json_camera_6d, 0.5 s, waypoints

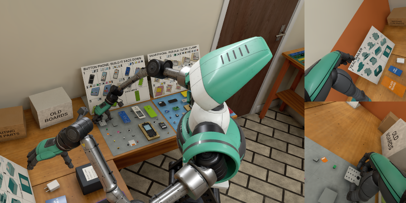R -302 130 1768, -5 82 57, -87 24 -42, 26, tips 16 18 107, 16 76 107, 6 44 75, -10 40 66, -21 39 60. L -326 201 960, -10 76 64, 99 13 0, 96, tips 15 12 123, 21 -106 124, 4 -106 125, -13 -107 122, -28 -104 102. Base. Camera 2098, 11 -76 -64
{"right": {"position": [-0.302, 0.130, 1.768], "rotation": [0.484, 0.520, -0.704, -0.874, 0.241, -0.423], "gripper": 0.026, "thumb": [0.016, 0.018, 0.107], "index": [0.016, 0.076, 0.107], "middle": [0.006, 0.044, 0.075], "ring": [-0.010, 0.040, 0.066], "little": [-0.021, 0.039, 0.060]}, "left": {"position": [-0.326, 0.201, 0.960], "rotation": [0.085, -0.639, 0.764, 0.991, 0.135, 0.002], "gripper": 0.096, "thumb": [0.015, 0.012, 0.123], "index": [0.021, -0.106, 0.124], "middle": [0.004, -0.106, 0.125], "ring": [-0.013, -0.107, 0.122], "little": [-0.028, -0.104, 0.102]}, "base": [0.000, 0.000, 0.000]}

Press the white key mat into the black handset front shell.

{"right": {"position": [-0.302, 0.131, 1.770], "rotation": [0.483, 0.521, -0.704, -0.874, 0.239, -0.423], "gripper": 0.020, "thumb": [0.017, 0.023, 0.107], "index": [0.017, 0.071, 0.108], "middle": [0.006, 0.044, 0.075], "ring": [-0.010, 0.040, 0.066], "little": [-0.021, 0.039, 0.060]}, "left": {"position": [-0.326, 0.201, 0.960], "rotation": [0.085, -0.639, 0.764, 0.991, 0.135, 0.003], "gripper": 0.096, "thumb": [0.015, 0.012, 0.123], "index": [0.021, -0.106, 0.124], "middle": [0.004, -0.106, 0.125], "ring": [-0.013, -0.107, 0.122], "little": [-0.028, -0.104, 0.102]}, "base": [0.000, 0.000, 0.000]}
